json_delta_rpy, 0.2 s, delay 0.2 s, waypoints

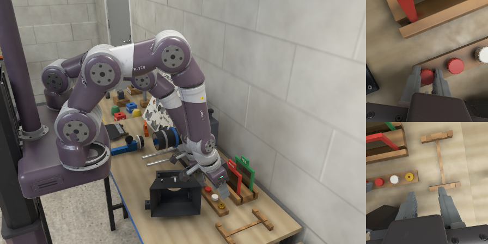R 450 -290 168, 38 1 -93, 0 -100 -1, 38. L 500 -87 39, 20 -13 -97, -53 -85 0, 23. Base. Camera -10 -920 823, 40 79 -47, 89 -45 1

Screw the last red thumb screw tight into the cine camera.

{"right": {"position": {"x": -0.1, "y": -0.4, "z": -0.2}, "rotation": {"roll": 0.0, "pitch": 0.0, "yaw": -0.2}}, "left": {"position": {"x": -4.5, "y": 13.4, "z": 50.0}, "rotation": {"roll": 0.1, "pitch": -0.3, "yaw": -0.5}, "grip": 0.15}, "base": {"forward": 0.6, "left": 0.4, "turn_left": 0.0}}
